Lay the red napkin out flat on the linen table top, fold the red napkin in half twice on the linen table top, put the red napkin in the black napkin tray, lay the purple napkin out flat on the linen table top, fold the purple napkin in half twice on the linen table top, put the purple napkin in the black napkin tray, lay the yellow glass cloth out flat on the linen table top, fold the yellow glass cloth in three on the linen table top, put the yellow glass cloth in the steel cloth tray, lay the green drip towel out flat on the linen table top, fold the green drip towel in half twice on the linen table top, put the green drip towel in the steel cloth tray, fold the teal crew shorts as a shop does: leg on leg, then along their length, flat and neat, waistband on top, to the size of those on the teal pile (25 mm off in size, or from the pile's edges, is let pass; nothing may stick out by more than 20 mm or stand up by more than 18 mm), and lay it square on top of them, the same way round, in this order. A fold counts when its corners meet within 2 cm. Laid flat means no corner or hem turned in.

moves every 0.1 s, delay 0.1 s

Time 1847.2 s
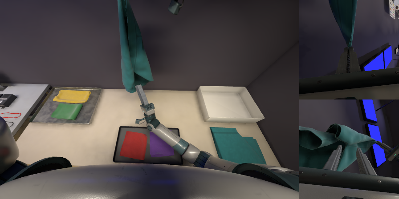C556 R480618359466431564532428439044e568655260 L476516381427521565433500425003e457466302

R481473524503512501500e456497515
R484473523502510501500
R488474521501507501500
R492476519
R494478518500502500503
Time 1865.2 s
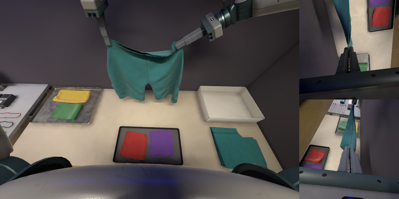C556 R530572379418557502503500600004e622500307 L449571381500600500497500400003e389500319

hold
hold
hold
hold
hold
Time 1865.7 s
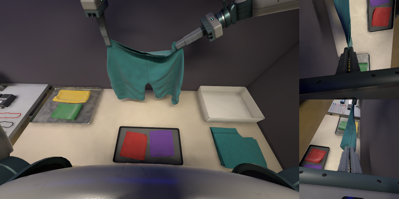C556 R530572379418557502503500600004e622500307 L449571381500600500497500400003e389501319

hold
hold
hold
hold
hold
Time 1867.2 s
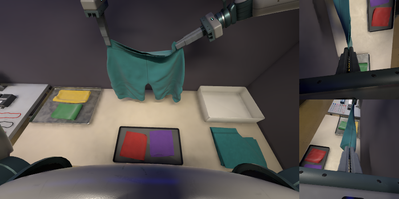C556 R530572379418557502503500600004e622500307 L449571381500600500497500400003e389501319

hold
hold
hold
hold
hold
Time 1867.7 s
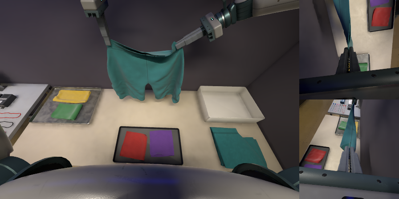C556 R530572379418557502503500600004e622500307 L449571381500600500497500400003e389500319

hold
hold
hold
hold
hold
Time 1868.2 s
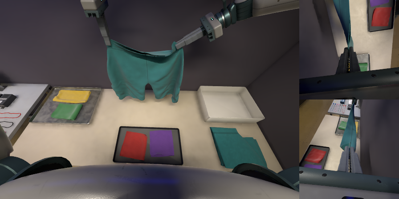C556 R530572379418557502503500600004e622500307 L449571381500600500497500400003e389501319

hold
hold
hold
hold
hold
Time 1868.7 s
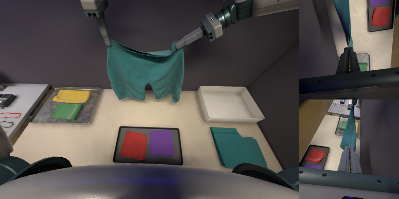C556 R530572379418557502503500600004e622500307 L449571381500600500497500400003e389501319

hold
hold
hold
hold
hold
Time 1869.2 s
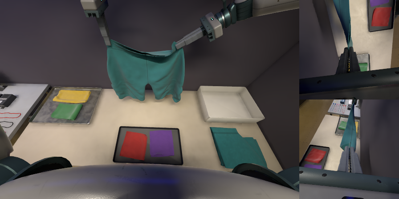C556 R530572379418557502503500600004e622500307 L449571381500600500497500400003e389501319

hold
hold
hold
hold
hold
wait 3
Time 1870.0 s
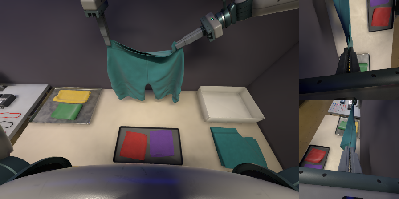C556 R530572379418557502503500600004e622500307 L449571381500600500497500400003e389501319

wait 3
R502499503501502501500 L500498503502500500500
R505499509502504503500e508515503 L500498510504500500500
R508498518504506505500e515526503 L500498518506500500500
R511498525505508507500e520534503 L500498525508500500500
R512498530506509509500e520539504 L501498529509500500500
R512498531506509509500e519541504 L500498530510500500500
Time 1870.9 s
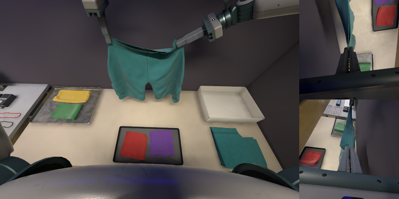C556 R532572384416553509508497600004e626506307 L449571387500600505497505400003e390501320

R509497531506509509500 L500498530510500499500
R508496531506510509500 L499497530511499499500
R504496530507510509500 L500497530511500499500e508503507
R503497530507510508500 L500497530511500500500
R502497530507510507500 L500497530510500500500
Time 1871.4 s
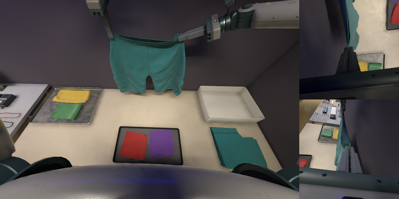C556 R536571397412541524522491597004e632520308 L449570400501598519497519402003e392502322

R502497531507511507500 L500497530510500500500
R502497531507511507500 L500497530510500500500
R501497530507511507500 L500497529510500500500e509505508
R501497526506509506500 L500497525509500499500
R500497519505507505500 L499497519507500500500
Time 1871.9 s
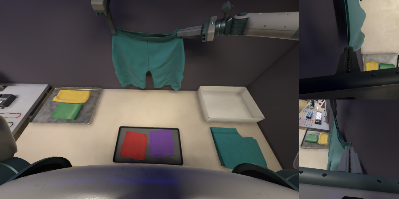C556 R536571412413528541538484591004e634532310 L450570414501594533497533406003e395504324

R500498511503505503500 L499498510
L499498504
hold
hold
hold
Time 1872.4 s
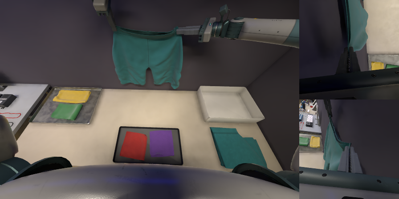C556 R537571416414523546543483589004e634535311 L450570418501593537497537407003e396504325

R500501499e497506503 L499501498e504504502
R500507499e497512503 L499507498e504510502
R500515499e497520503 L499515499e504519502
R500523498e497527503 L499524499e503527503
R499531498e497533504 L499532499e502532504
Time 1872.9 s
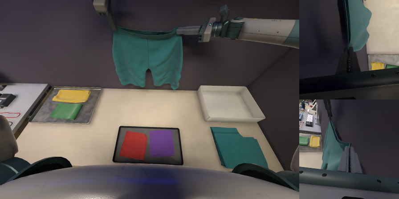C556 R537571417414523546543483588004e634535311 L450570418501593537497537407003e396504325

R499530498e497532504 L499531498e502532503
R499530499e497533504 L499531498e502532503
R500526498e497530503 L499526498e502530502
R500526498e497530503 L499526498e502530503
R500524498e497527503 L499523498e503528503
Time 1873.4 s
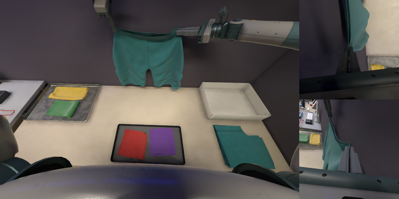C556 R537572416414523546543483589004e634537311 L450571418501593537497537407003e396505325

R500523498e497526503 L499523498e503528503
R500519499e497523503 L499519499e504525502
R499512498e497517503 L499512499e504519501
hold
R499500498
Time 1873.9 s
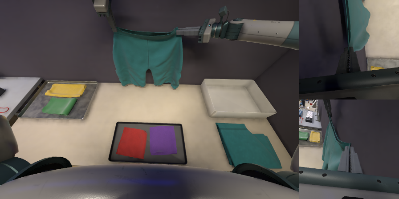C556 R537572417414523546543483588004e634536311 L450571418501593537497537407003e396504325

R500498498
hold
hold
hold
L499499498
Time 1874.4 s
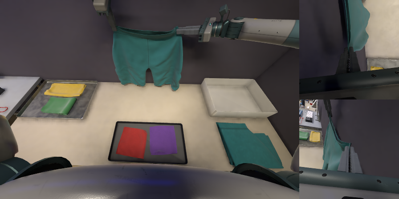C556 R537571417414523546543483588004e634536311 L450570418501593537497537407003e396504325

hold
hold
hold
hold
hold
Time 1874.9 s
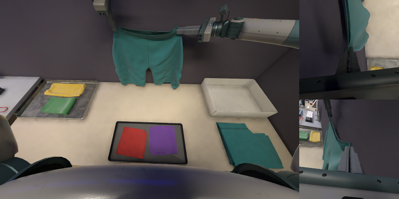C556 R537571417414523546543483588004e634536311 L450570418501593537497537407003e396504325

hold
hold
hold
hold
hold
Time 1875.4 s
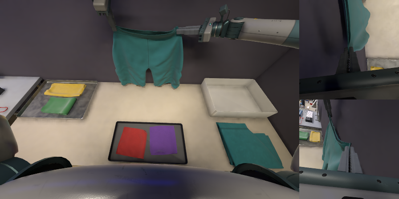C556 R537571417414523546543483588004e634536311 L450570418501593537497537407003e396504325

hold
hold
hold
hold
hold
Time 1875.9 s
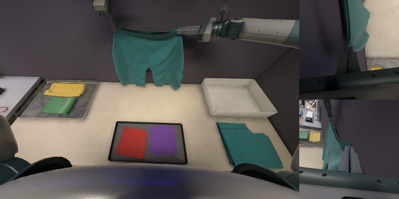C556 R537571417414523546543483588004e634536311 L450570418501593537497537407003e396504325

hold
hold
hold
hold
hold
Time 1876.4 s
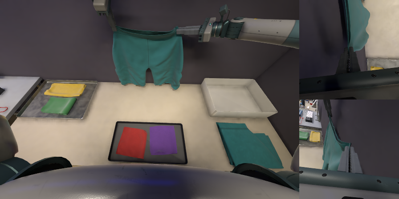C556 R537571417414523546543483588004e634536311 L450570418501593537497537407003e396504325

hold
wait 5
R499503497501499500500 L499503498
R499509496501498499500 L498508496501499500500
R498516492500495499500 L496515492
R496519487500491498500 L494519488
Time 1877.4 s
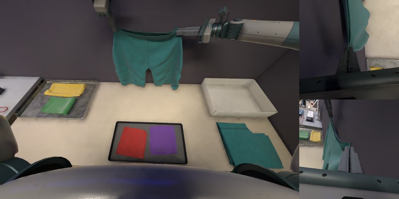C556 R536573416414523545542482589004e634537311 L450572418501593538497538407003e396504325

R492519481500487497500 L490520481
R488517475500484496500 L486518475
R485518470500482495500 L485517470e477504488
R485519467500481494500 L485518466
R486521465500481494500 L487521464
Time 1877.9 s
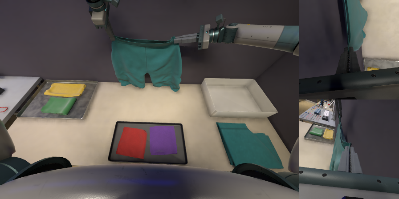C556 R533581408408527527523481596004e632539314 L445580410501592539497539408003e388506322

R488523464499481494500 L489522463e478505487
R491525463499484494500 L491524463
R493526462500488494500 L492526461
R494528460500491494500 L494528460
R496529459500494495500 L494530459e483509491
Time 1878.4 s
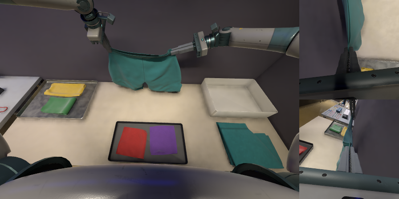C556 R528592392407536505498480598004e630540316 L441591393501592538497539408003e376508314

R496530458500495495500 L495531459
R497531458500495495500e508502493 L496532459e481523495
R498532459500496495500 L498533460
R498533460500498495500 L498534461499500500500
R498534462499500496500 L499534462
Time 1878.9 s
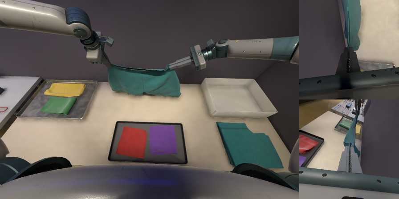C556 R527604377409542500491481598004e633541313 L440603379501592538497538408003e370514312

R499535462499502496500 L499534462498500500500
R499536463499503497500 L499534463
R499535464500503497500 L499534465497500500500
R499530470500503497500 L498530470e493524502
R500523476 L498524477e493526502
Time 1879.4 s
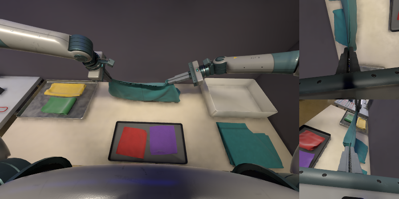C556 R526619362411546502493482598004e638545309 L440618364501593536497536407003e365522312

R500514485499501498500 L499514485
L499507492
hold
hold
hold
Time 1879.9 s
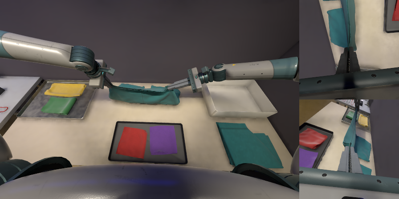C556 R526624358412548503494483598004e640548307 L439624360501594535497535406003e363529312

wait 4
R500506499499501499500 L500506498497500500500
R500514499497502498500 L500514499493500500500
R500525501495504496500 L500525501488500500500
R501532504492506494500 L500532505484500500500
R501533510491506494500 L501533513482500500500
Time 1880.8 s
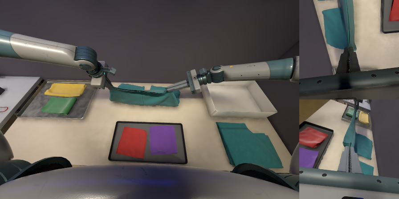C556 R526630358413550504497487599004e639549309 L439629360501596526497526404003e365531314

R502530517491505495500 L501529520482500501500
R502525525492503495500 L502523527483500501500
R502521529492503496500 L501519530485500501500
R502518530493502496500 L501518531487500500500
R501518529494502496500 L500518530489500500500
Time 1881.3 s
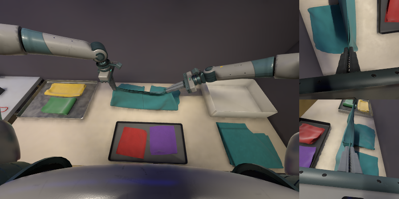C556 R526641367417556502502500600004e631551316 L440640370500600501497501400003e375536323

R501517527496501496500 L501517529491500500500
R501518525497501496500 L500518526493500500500e529519520
R502520519499500495500e481515513 L500520520498500500500
R502522511501500495500 L500522512504500501500
R501522500505500495500 L499523499511500501500
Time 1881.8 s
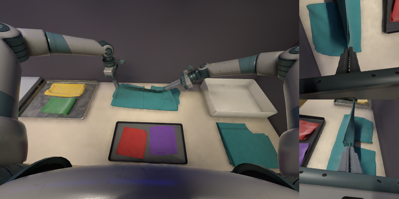C556 R527650377420560499503505600004e621555323 L440649381501600490497490401003e385544331

R500521490508501496500 L498522488517500500500
R500519483510501497500 L499521479520500499500e472513483
R500520478511501497500 L499519475521500499500
R500520475511500497500 L499520471520500499500
R500520472510500497500 L499519470520500499500
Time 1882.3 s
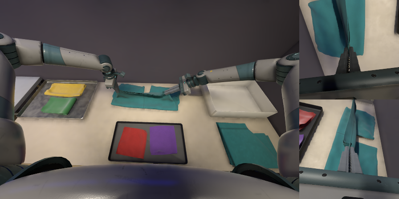C556 R527659373423564507503493600004e623560322 L440658376500599514497514401003e379547328

R500519470509500497500 L500519467519500499500
R500518468508500497500 L501518466517500498500
R500514471507501497500 L501513470514500498500
R499510476506500498500 L501509477511499499500
R500506485 L501505486507499499500
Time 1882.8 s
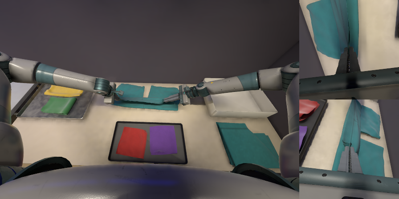C556 R526666362426565515503481598004e628564317 L440666364501593537497537407003e369557320

hold
L500500497502500500500
R500499498 L500499498
hold
hold
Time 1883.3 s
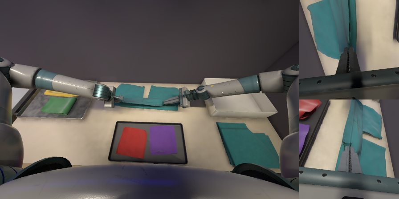C556 R526668359426565516503479598004e630565316 L440667361501591541498541409003e368561318

hold
R500502495 L500503494501500500500
R500506490501501499500 L499507489502500500500
R500512483502501498500 L499512482505500500500
R500516477504501498500 L498516476507500500500
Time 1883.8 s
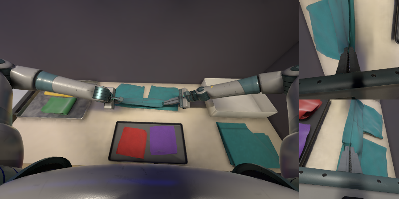C556 R526669357426566517503478598004e630566315 L440668359501591543498543410003e367562318

R500519475505500498500 L498519473509500500500
R499521474505500498500 L499520473510500500500
R499520477504501498500 L500519476509500500500
R499519480503501498500 L499517480507500500500
R500517484503501498500 L500516483505500499500
